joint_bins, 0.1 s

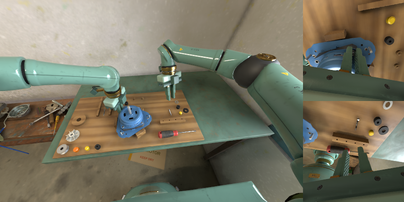R joints 98 21 -94 72 -125 132 -25, 505 -146 146, -38 -10 -92, 46 -88 -9, 20. L joints 109 26 -116 98 119 -81 159, 493 120 90, 0 1 -100, 93 -38 0, 8. Torso joints 290. Base. Camera 163 -8 522, 65 -7 -75, -11 -99 0

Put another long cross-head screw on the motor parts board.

128 128 128 128 128 128 128 47 129 128 128 129 129 127 129 0 128 128 128 128
